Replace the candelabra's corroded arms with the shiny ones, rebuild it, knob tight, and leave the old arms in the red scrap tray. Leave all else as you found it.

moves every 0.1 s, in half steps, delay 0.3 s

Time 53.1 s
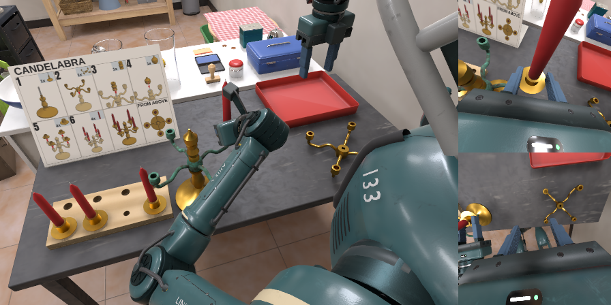C545 R551586403499600503592499540060e625542402 L497612385464557574591502542046e473615293

L496498499500500500460
L500498500500500500465
hold
hold
hold
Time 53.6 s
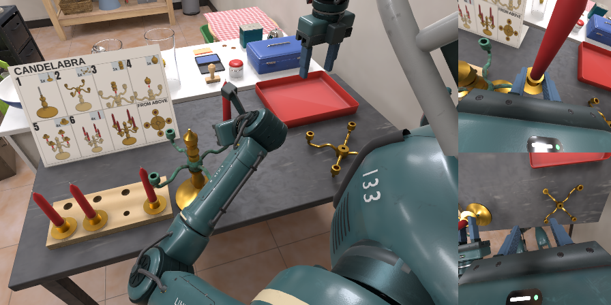C545 R551586403499600503592499540060e625542402 L496612384465557574591502542028e472615293

hold
L500498500
L500496500
L500492500
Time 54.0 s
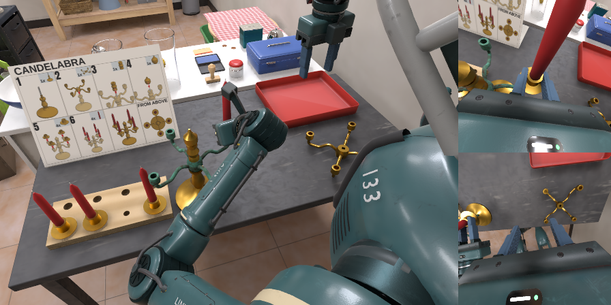C545 R551586403499600503592499540060e625542402 L496612384464557574591502542027e472615293

L498490499
L498488499
L498488499
L500488500
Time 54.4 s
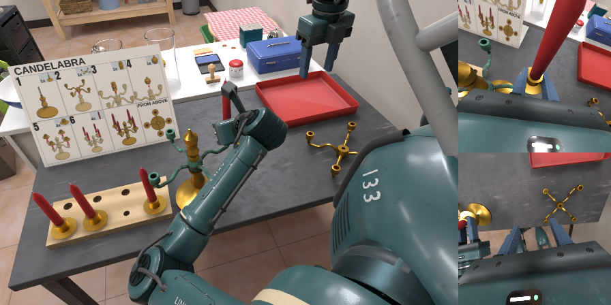C545 R551586403499600503592499540060e625542402 L496611384465557574591502542027e472615293

L500488500
L500488500
L500490500
L500492500
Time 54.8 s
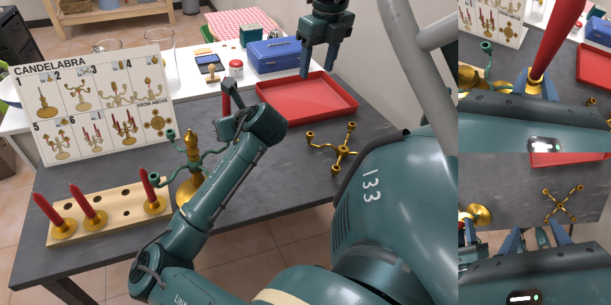C545 R551586403499600503592499540060e625542402 L496609384465558574591502542027e472614294

L501494498
L501496498
hold
hold
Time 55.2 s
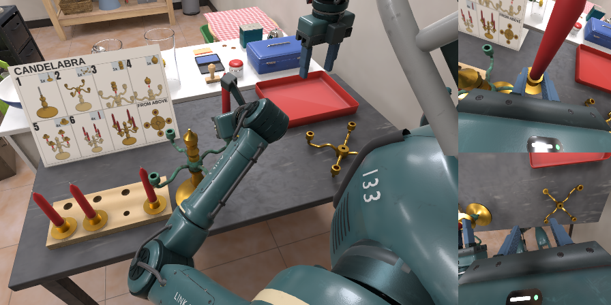C545 R551586403499600503592499540060e625542402 L496607384464557574591502542027e472613295

L504496495
L506492489
L509486479
L513482467
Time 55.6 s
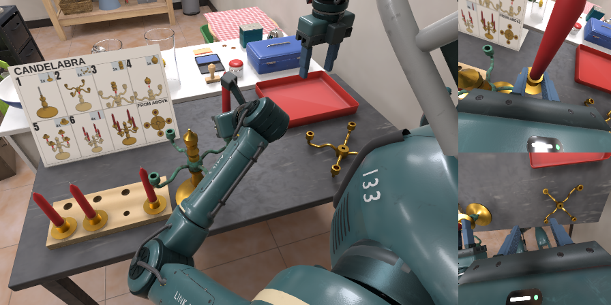C545 R551586403499600503592499540060e625542402 L496606384464557574591502542027e472613295

L514480455500504500500
L509480444500508500500e481500476
L501486433500512500500
L492492428500514500500
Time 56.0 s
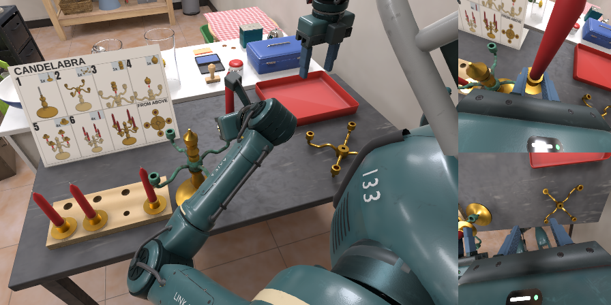C545 R551586403499600503592499540060e625542402 L499603378465557574591502542027e472613295

L482496428500516500500
L472496434500516500500
L457498440500514500500
L444498445500510500500e459490396
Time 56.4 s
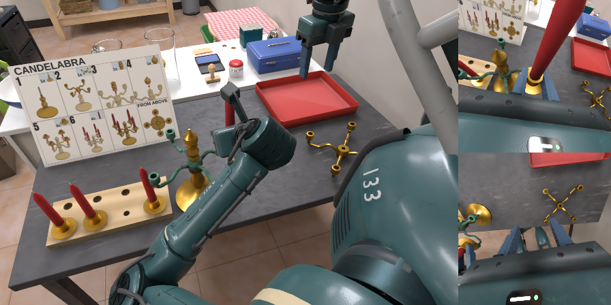C545 R551586403499600503592499540060e625541402 L498600364472557577594501533027e467614286

L433500452500508500500
L427500460500508500500
L426500462500508500500
L426502462500508500500
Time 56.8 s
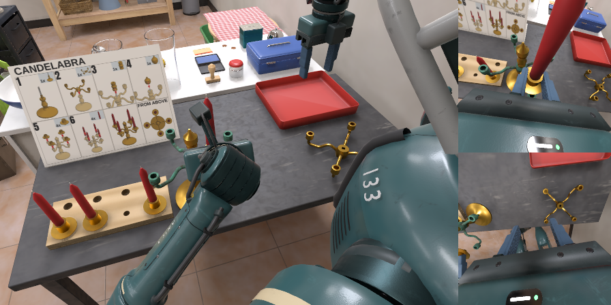C545 R551586403499600503592499540060e625541402 L488600351480557580597501523027e459614266

L424506468502508501500
L422508474502508501500
L420514482
L417520490500498500500
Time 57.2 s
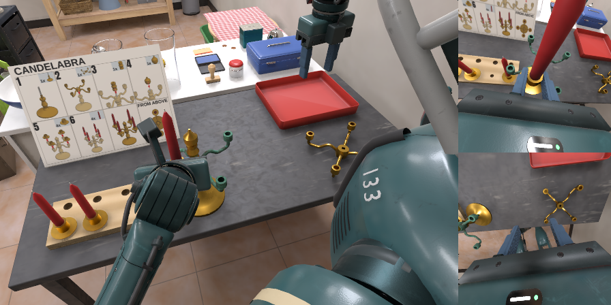C545 R551586403499600503592499540060e625541402 L472601342485557581599501517027e454608241

L418526498500494500500
L421530505500494500500
L423534509500494500500
L426540514499494502500
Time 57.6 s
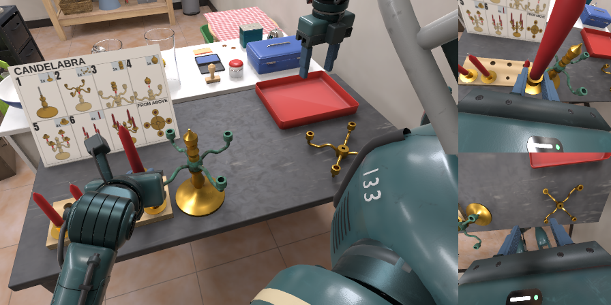C545 R551586403499600503592499540060e625541402 L456604339487557581599501515027e455602226

L440548520499494502500
L456556525500494500500
L472562527500494500500
L485566529500496500500
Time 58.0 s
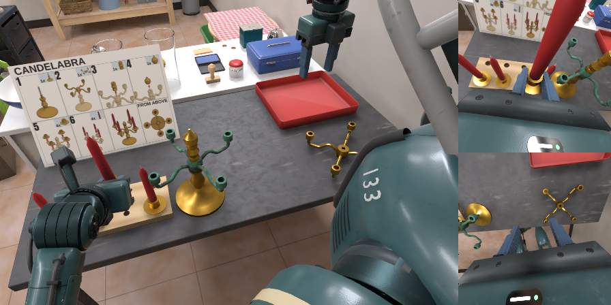C545 R551586403499600503592499540060e625541402 L437613341483557580598502519027e456603226

L492564527500496500500
L496562522
L499554514502498501500
L500546507
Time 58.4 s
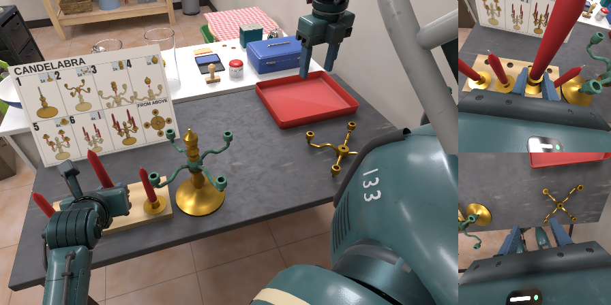C545 R551586403499600503592499540060e625541402 L432627348481557580597501523027e458610231

L500538503
L500534500
L501524498
L501512498
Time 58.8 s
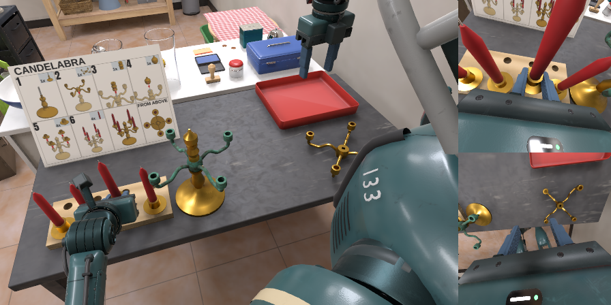C545 R551586403499600503592499540060e625541402 L431638350479557580597502524027e461615234

L500504500
hold
hold
hold
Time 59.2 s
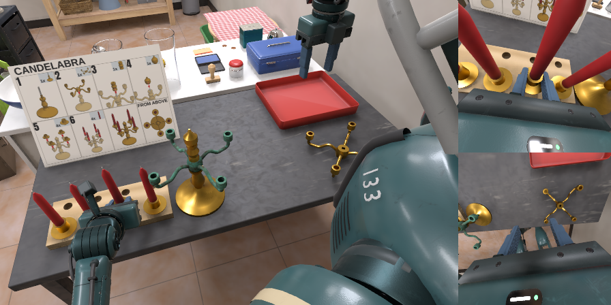C545 R551586403499600503592499540060e625541402 L431643350479557580597502524027e462617234

hold
L500500500
L500502500
L503504500
L503506500
L501508498
L500510500
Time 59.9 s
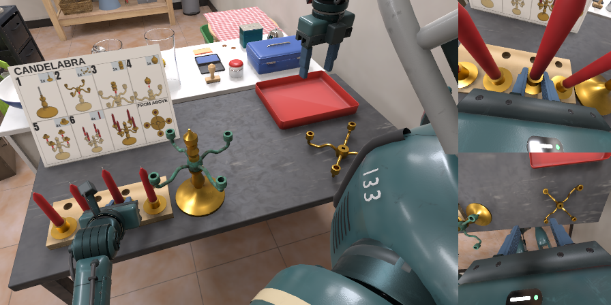C545 R551586403499600503592499540060e625541402 L431643350479557580597502524027e462617234

L500510500
L500510500
L500510500
L500508500
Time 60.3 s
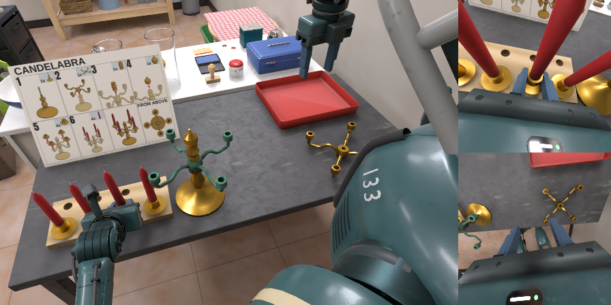C545 R551586403499600503592499540060e625541402 L431645350479557580597502524027e463618234

L500508500
L500510500
L500508500
L501506498
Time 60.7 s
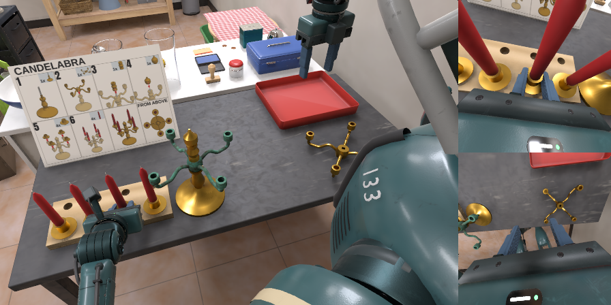C545 R551586403499600503592499540060e625541402 L431648350479557580597502524027e463618234

hold
L500500500
hold
hold
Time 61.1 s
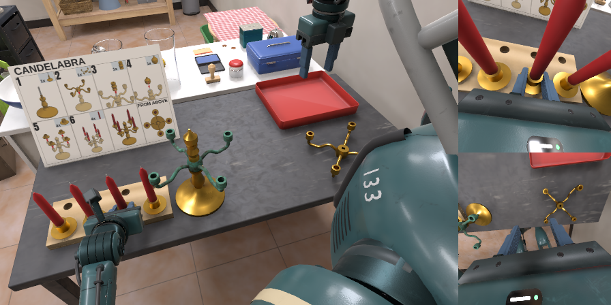C545 R551586403499600503592499540060e625541402 L431649350479556580597502524027e464619234

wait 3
L501500498500500500519
hold
L500500500
hold
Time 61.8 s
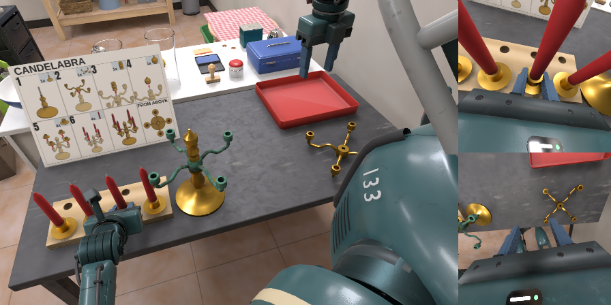C545 R551586403499600503592499540060e625541402 L431649350479557580597502524027e464619234

hold
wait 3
R492500497500502500500 L502500494
R483500492 L504498488
R471500485500506500500 L507496475
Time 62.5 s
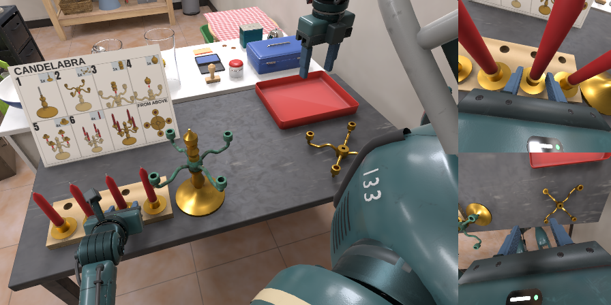C545 R551586403499600503592499540060e625541402 L431649350479557580597502524046e464619234

R459500479500510500503 L508494463
R445498473500512500500 L511490456
R436500469500512500494 L516488452498502499500
R433502466500512500500e434470495 L527484455498508499500
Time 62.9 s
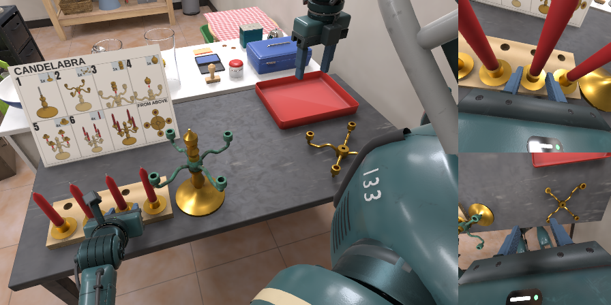C545 R548586402499600503592499539060e621540403 L432648348479557580597502524046e464618231

R434502465500514500500 L536478459500514500500
R435500466499514502500 L545472467500520500500
R434500468500514503500 L553468473500526500500
R431500468502512501500 L560466477500528500500
